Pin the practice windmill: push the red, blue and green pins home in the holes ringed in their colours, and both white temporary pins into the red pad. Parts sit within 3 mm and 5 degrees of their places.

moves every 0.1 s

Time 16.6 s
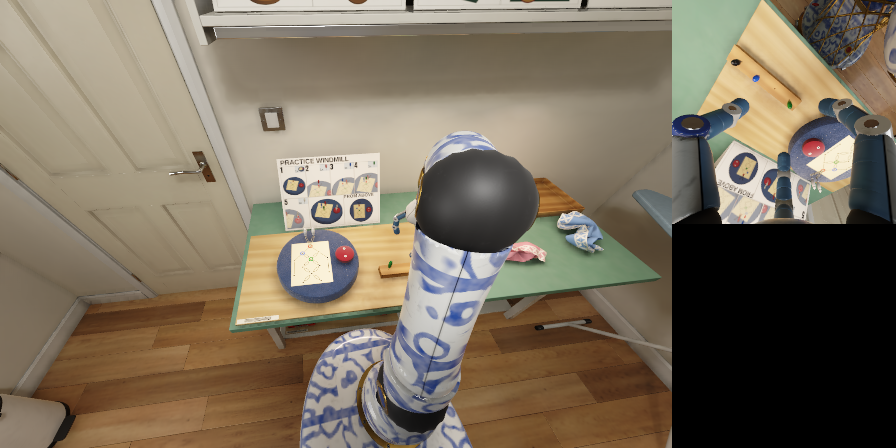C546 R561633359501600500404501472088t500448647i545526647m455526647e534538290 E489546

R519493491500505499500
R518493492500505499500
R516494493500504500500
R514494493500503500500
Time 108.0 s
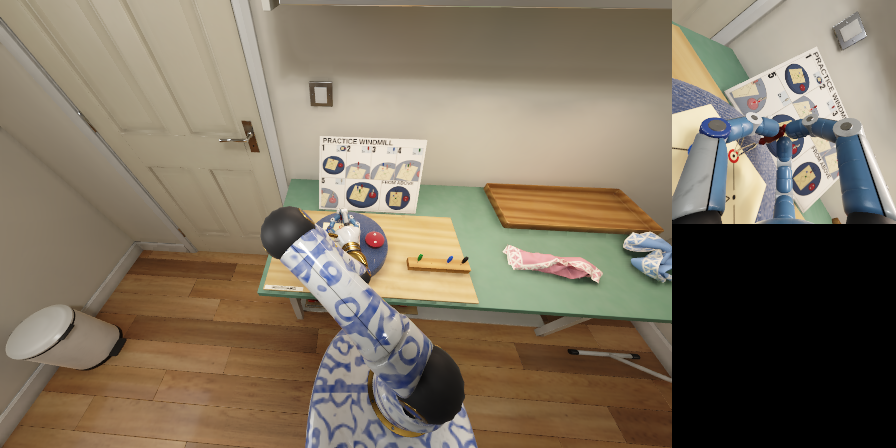C550 R510655388481500598585451517011t500485633i510505632m488508633e483584311 E500550

hold
hold
R500500500499499499500
R500500500498498498500
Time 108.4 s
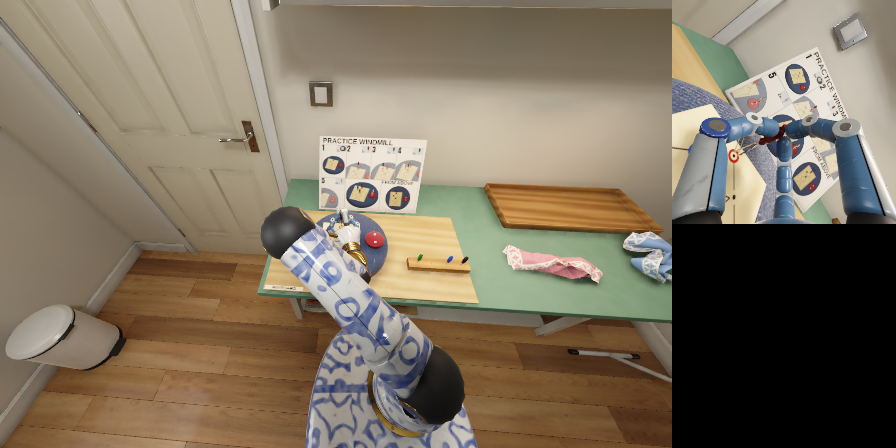C550 R510655388481501598585450517010t500485633i509505632m488508633e483583311 E500550

R500499500497498497500
R501499500496498497500i501500500
R501499499496497497500
R500499499496497496500
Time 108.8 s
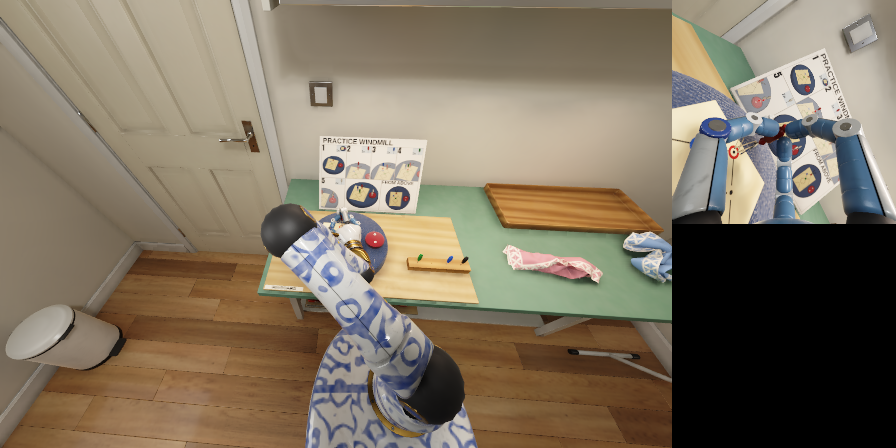C550 R510655388477507597582448523011t500485633i509505632m488508633e484581310 E500550

R500499500496497496500
R500500500496497496500
R500500501495497496500i499500500
R500499500495496496500
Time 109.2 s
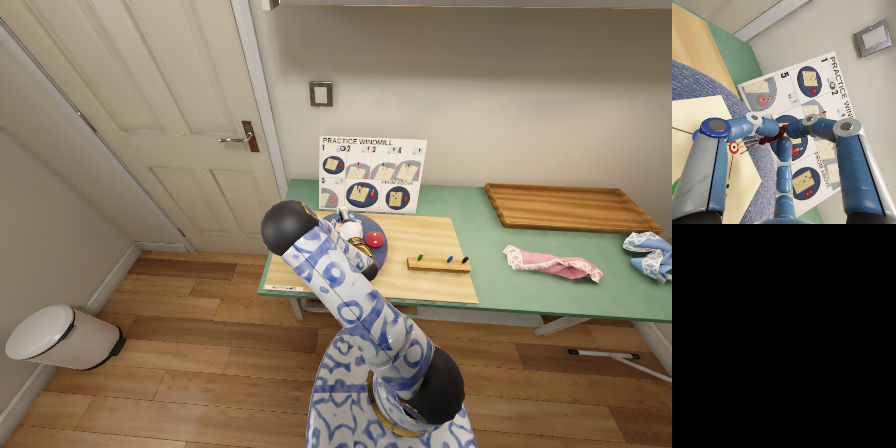C550 R510655388474514595578444530011t500485633i510505632m488508633e485577309 E500550

R500499499495496496500
R500500499495497495500
R500500499494496495500
R500500499494496495500i501500500e503491494
